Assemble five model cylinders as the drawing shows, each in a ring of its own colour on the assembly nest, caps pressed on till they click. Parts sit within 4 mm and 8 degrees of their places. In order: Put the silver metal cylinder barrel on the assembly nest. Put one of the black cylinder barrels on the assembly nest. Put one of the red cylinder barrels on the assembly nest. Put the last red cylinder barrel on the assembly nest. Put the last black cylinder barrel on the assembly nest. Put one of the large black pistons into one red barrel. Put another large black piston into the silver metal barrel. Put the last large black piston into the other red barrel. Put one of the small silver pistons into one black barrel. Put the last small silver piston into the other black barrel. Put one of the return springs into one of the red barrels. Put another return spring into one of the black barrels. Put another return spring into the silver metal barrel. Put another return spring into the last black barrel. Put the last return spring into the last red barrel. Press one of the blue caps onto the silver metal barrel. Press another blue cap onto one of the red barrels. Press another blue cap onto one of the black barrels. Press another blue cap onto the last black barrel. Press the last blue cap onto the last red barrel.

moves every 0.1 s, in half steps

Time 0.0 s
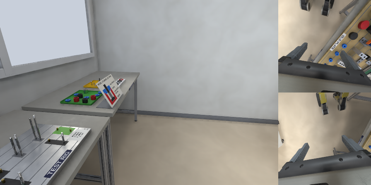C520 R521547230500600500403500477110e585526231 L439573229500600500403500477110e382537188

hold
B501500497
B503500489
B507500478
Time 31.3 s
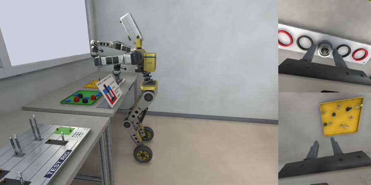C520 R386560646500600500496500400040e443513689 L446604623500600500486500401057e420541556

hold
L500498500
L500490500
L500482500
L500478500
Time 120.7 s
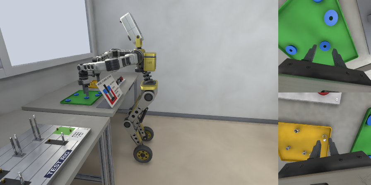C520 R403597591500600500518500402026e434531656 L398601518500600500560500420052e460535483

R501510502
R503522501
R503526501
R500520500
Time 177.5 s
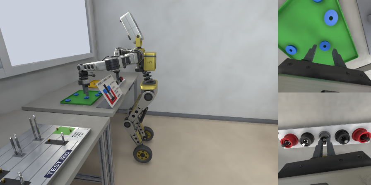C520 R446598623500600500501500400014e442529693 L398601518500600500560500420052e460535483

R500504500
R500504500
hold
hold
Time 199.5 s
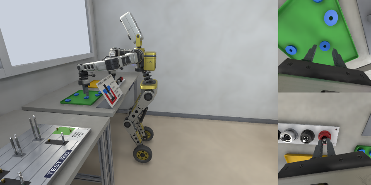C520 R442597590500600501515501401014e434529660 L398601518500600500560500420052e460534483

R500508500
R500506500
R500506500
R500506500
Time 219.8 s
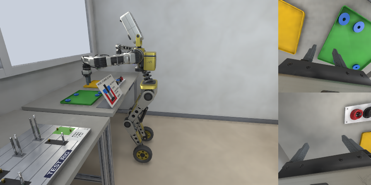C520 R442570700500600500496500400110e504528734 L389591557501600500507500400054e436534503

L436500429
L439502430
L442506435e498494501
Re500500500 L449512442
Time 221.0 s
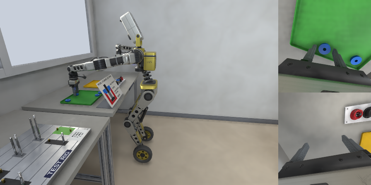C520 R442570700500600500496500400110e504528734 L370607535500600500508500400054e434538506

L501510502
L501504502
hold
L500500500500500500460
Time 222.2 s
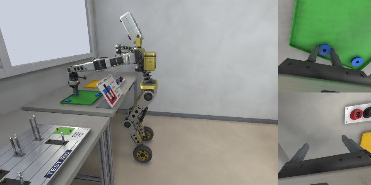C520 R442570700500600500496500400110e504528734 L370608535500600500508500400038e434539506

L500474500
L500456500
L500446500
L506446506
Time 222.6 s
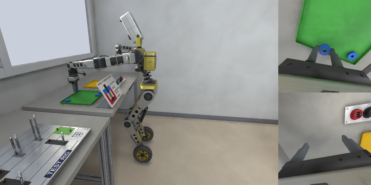C520 R442570700500600500496500400110e504528734 L370598535500600500508500400038e435536505

L511452514502502499500
L519460530502504499500
L528466544500506500500
L539478558500508500500
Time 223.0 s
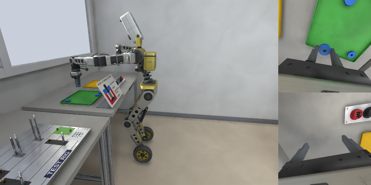C520 R442570700500600500496500400110e504528734 L375590543500600500504500400038e435532504

L547488570500510500500
L554496577499510498500
L555498579499510498500
L555500579502512499500
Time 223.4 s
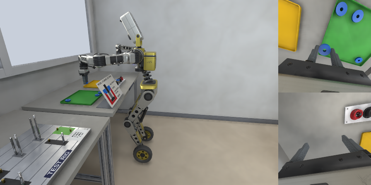C520 R442570700500600500496500400110e504528734 L386589559500600499496499400038e434532505

L555500579502512499500
L556500580502510499500
L555500581500510500500
L555500581500510500500
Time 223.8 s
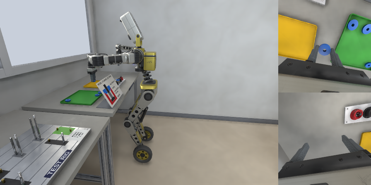C520 R442570700500600500496500400110e504528734 L398589577500600500488500401038e430533511

L553502580502510499500
L555502579502512499500
L555500579500512500500
L555498579500510500500
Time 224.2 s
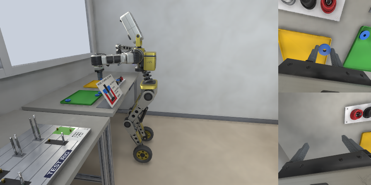C520 R442570700500600500496500400110e504528734 L410589594500600500480500402038e425533522

L555498579500510500500
L555500579502512499500e481498571
Re500500500 L553500580502512499500
L553500580500510500500
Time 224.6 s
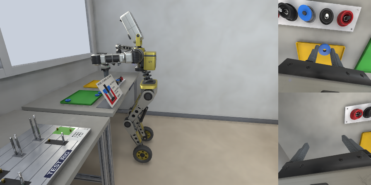C520 R442570700500600500496500400110e504527734 L422589611500600500472500404038e421533537

L556500580500510500500
L556496580500510500500
L555500579502510499500
L553500580502510499500
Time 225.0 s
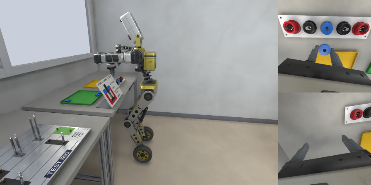C520 R442570700500600500496500400110e504528734 L433589629500600500465500406038e420534556

L553500580501512502500
L554500577501512502500
L551502572500510500500
L543504563502508499500
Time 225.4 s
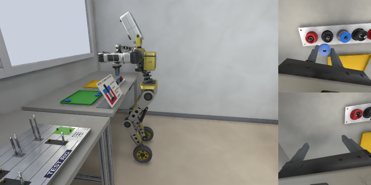C520 R442570700500600500496500400110e504528734 L444589645500600499458499409038e424534574

L537506555502508499500
L531506544
L525508536500504500500
L516512525501504502500
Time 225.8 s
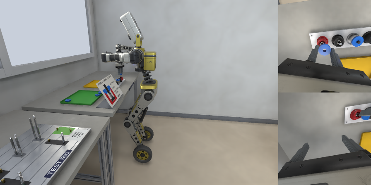C520 R442570700500600500496500400110e504528734 L451591654500600500454500411038e428535585

L509512513
L503508505
hold
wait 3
L500502500
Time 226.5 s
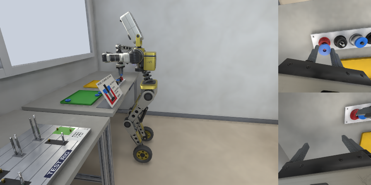C520 R442570700500600500496500400110e504528734 L451592655500600500454500411038e429536587

L501506502
L501508502
L500508500
L500508500
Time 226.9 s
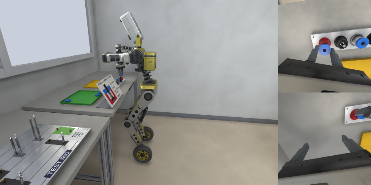C520 R442570700500600500496500400110e504528734 L451594656500600500454500411038e430536587

L500506500
L500504500
L500504500
L500506500
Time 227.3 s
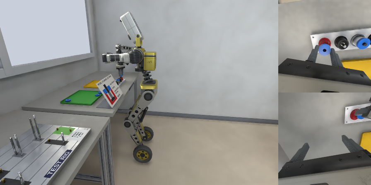C520 R442570700500600500496500400110e504528734 L451595656500600500454500411038e430537587

L500506500
L500506500
L500504500
L500504500
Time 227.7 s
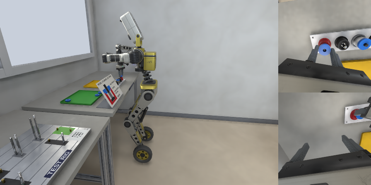C520 R442570700500600500496500400110e504528734 L451596656500600500454500411038e430537587

L500506500
L500508500
L500508500
L500506500
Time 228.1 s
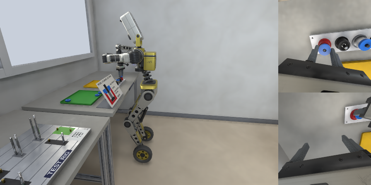C520 R442570700500600500496500400110e504528734 L451598656500600500454500411038e430538587

L501504502
L500504500
L500504500
L500504500
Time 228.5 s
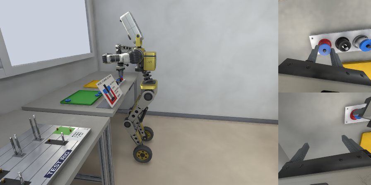C520 R442570700500600500496500400110e504528734 L451598656500600500454500411038e430539587

L500504500
hold
L500504500
L500506500
L500506500
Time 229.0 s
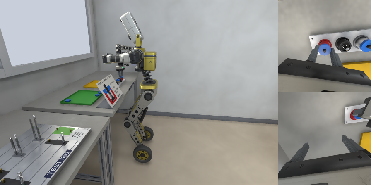C520 R442570700500600500496500400110e504528734 L451599656500600500454500411038e430539587

L500506500
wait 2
L500508500
hold
L500510500
hold
L499506498
L499504498
L499500498
L500498500
L500496500
hold
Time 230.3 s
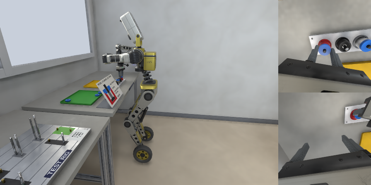C520 R442570700500600500496500400110e504528734 L451599656500600500454500411038e430539587

L500496500
hold
hold
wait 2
L500502500
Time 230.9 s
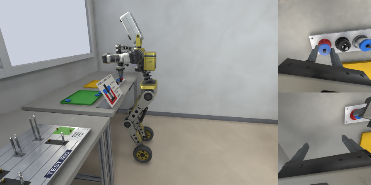C520 R442570700500600500496500400110e504528734 L451598656500600500454500411038e430538587

L500504500
L500504500
L500504500
hold
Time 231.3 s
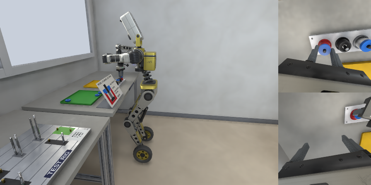C520 R442570700500600500496500400110e504528734 L451599656500600500454500411038e430539587

L500504500
hold
hold
L500500500
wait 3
L500500500500500500516
hold
hold
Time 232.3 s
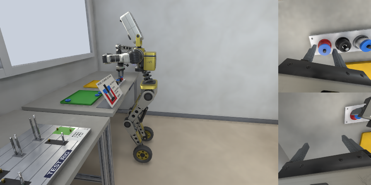C520 R442570700500600500496500400110e504528734 L451599656500600500454500411054e430539587

hold
L500496500
L500488500
L500480500
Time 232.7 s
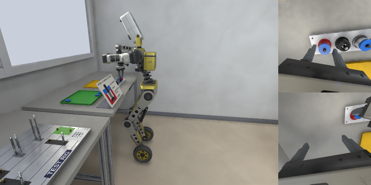C520 R442570700500600500496500400110e504528734 L451597656500600500454500411054e430538587

L500478500
L500482500
hold
L500498500
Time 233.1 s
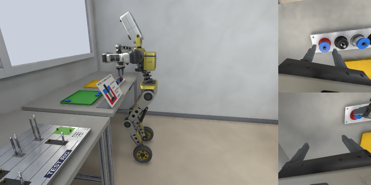C520 R442570700500600500496500400110e504528734 L451594656500600500454500411054e430536587

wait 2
L495496492
L489490479
L480488465500498500500
L473488453500496500500
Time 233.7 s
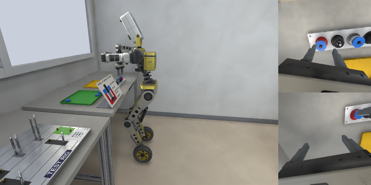C520 R442570700500600500496500400110e504528734 L449593651500600500454500411054e427535582

L464490440500492500500
L459490429499490498500
L457494421499488498500
L455496419500488500500
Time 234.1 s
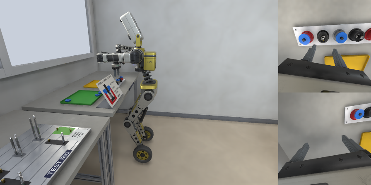C520 R442570700500600500496500400110e504528734 L441591637500600500461500408054e422534567

L454498418500486500500
L454500418497486499500
L454500418497486499500
L455500419500486500500
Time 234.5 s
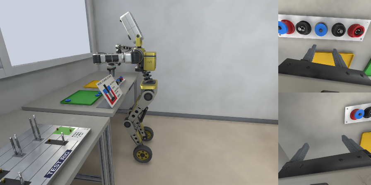C520 R442570700500600500496500400110e504528734 L431590619500600500470500405054e420534547

L454500420500486500500
L454500418498486501500
L454500418498486501500
L455500419500486500500
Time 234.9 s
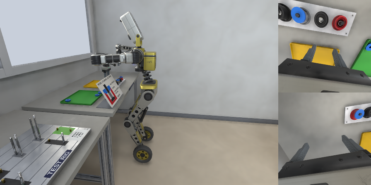C520 R442570700500600500496500400110e504528734 L421590601500600500480500402054e423533529

L454500420499486498500
L453500419499486498500
L453500419500486500500
L453502419498486501500
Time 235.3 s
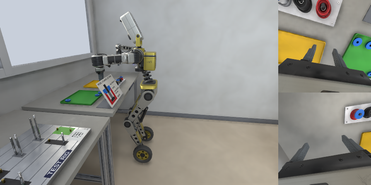C520 R442570700500600500496500400110e504528734 L411590583500600501491501400054e429533513

L454502420498486501500
L454500420500486500500
L453500419500486500500
L452500417498486501500
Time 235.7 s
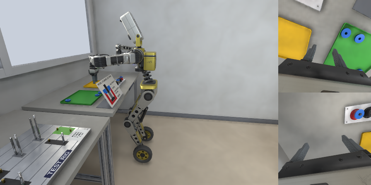C520 R442570700500600500496500400110e504528734 L401590566500600501501501400054e437533502

L452500417498486501500
L453500419500486500500
L453500419500486500500
L455500419500486500500
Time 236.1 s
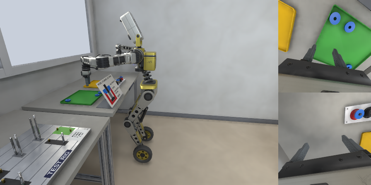C520 R442570700500600500496500400110e504528734 L391590548500600501512501401054e442533496

L455500419498486501500
L455500419498486501500e508492490
L453502419500484500500
L453500419500484500500
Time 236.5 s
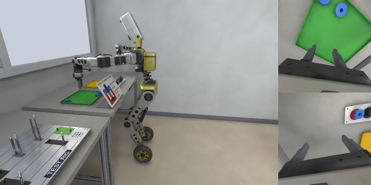C520 R442570700500600500496500400110e504529734 L382591530500600501523501403054e444532494

L453502419498486501500
L455504419498488501500
L458510427500488500500
L463516436500488500500
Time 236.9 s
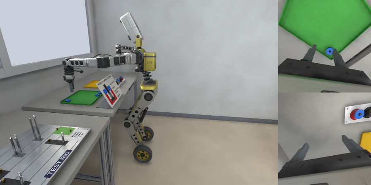C520 R442570700500600500496500400110e504529734 L372592513501600501532501405054e442533496

L470524450498490501500
L475530461498494501500
L485538476498496501500
L491544489
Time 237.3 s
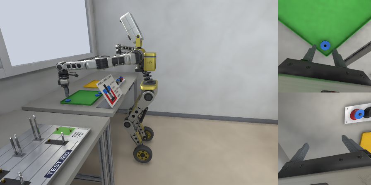C520 R442570700500600500496500400110e504529734 L367598504500600500538500407054e439536500

L497544495
L499540498
L501532502
L501522502
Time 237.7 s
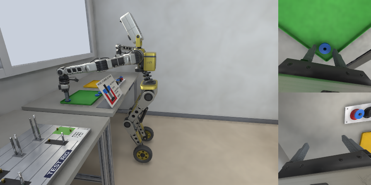C520 R442570700500600500496500400110e504529734 L367607503500600500538500407054e438540502

L500512500
hold
hold
L500498500500500500460
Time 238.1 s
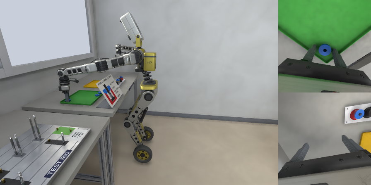C520 R442570700500600500496500400110e504529734 L367608503500600500538500407054e438540502

L500500500500500500460
L500500500500500500462
hold
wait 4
L500488500
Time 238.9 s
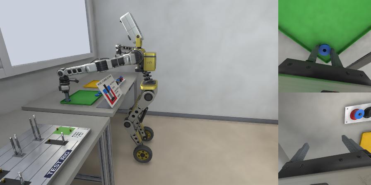C520 R442570700500600500496500400110e504529734 L367608503500600500538500407038e438540502

L500474500
L500458500
L500450500
L503448505
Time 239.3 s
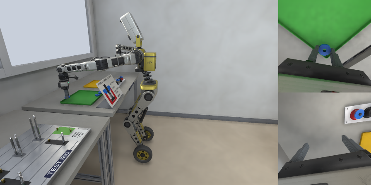C520 R442570700500600500496500400110e504529734 L367600503500600500538500407038e438537500

L510452512500502500500
L517458527500504500500
L523466540500504500500
L535478554502506499500
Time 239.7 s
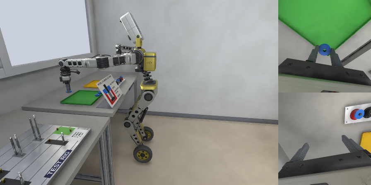C520 R442570700500600500496500400110e504529734 L370591509500600500536500407038e441533497

L542486566502508499500
L546492575500510500500
L549498580500510500500
L550500582501510497500
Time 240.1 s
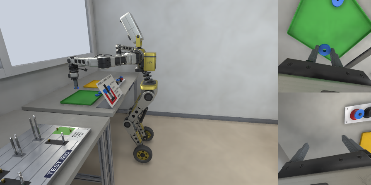C520 R442570700500600500496500400110e504529734 L380589525499600499529500404038e445533494

L549500580501512497500
L549500580502512499500
L551500579502510499500e492494505
L548500579502510499500
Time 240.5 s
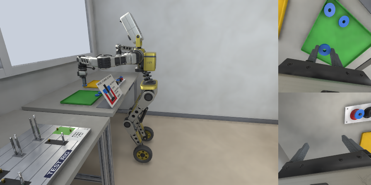C520 R442570700500600500496500400110e504529734 L390589542500600500521500402038e444533494

L545500578500510500500
L548502579500510500500
L549502580502510499500
L549500580502510499500
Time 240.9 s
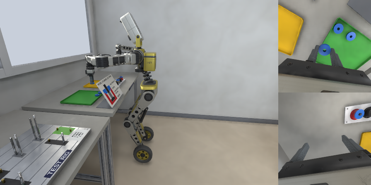C520 R442570700500600500496500400110e504529734 L400589559500600500514500401038e440533499

L551500579500510500500
L551500579500510500500
L549500580502512499500
L549500580502512499500
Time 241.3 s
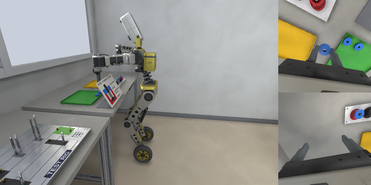C520 R442570700500600500496500400110e504529734 L411589576500600500506500400038e433534508

L549498580500510500500e463494561
L551498579500510500500
L551500579500510500500
L549500580502510499500
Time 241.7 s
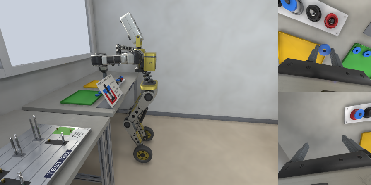C520 R442570700500600500496500400110e504529734 L422589594500600500498500400038e425533522

L549500580502510499500
L550500577500510500500
L550500577500510500500
L548500579500510500500
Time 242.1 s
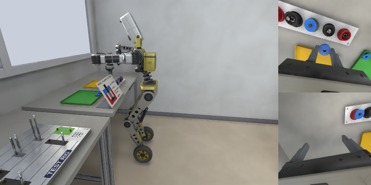C520 R442570700500600500496500400110e504529734 L432589611500600500491500400038e420534540

L549500580502510499500
L546502575502510499500
L543502570502510499500
L537504562500510500500
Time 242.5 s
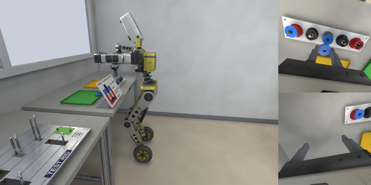C520 R442570700500600500496500400110e504529734 L442589627500600500483500401038e420534559

L533504552501508502500
L527506542
L522508534502504499500
L513512525
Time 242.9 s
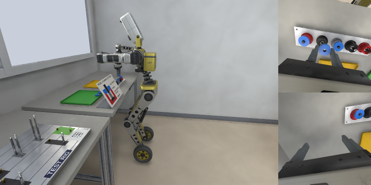C520 R442570700500600500496500400110e504529734 L448590637500600500479500402038e422535570

L507512515500502500500
L502508506
hold
L500500500
